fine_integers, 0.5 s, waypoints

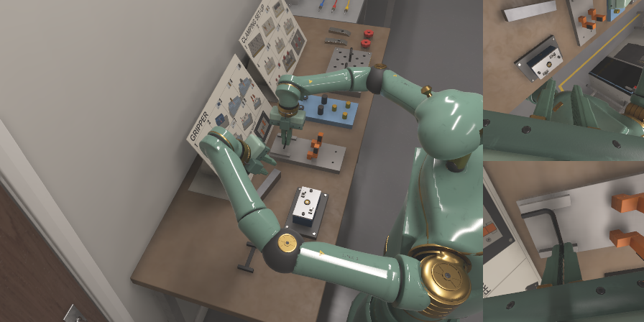R 532 -296 67, 0 16 -99, -100 -3 -1, 5. L 503 -8 273, -40 -48 -78, -51 -59 62, 24. Base. Camera 244 732 1219, 27 -59 -76, -94 -33 -7
53221,-29600,6665,-21656,21033,1716,452,50322,-791,27308,23374,-8650,-2913,2431,0,0,0

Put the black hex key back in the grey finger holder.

53307,-29634,3835,-21314,21245,1738,0,50314,-754,27309,23370,-8662,-2920,2431,7,-28,-3
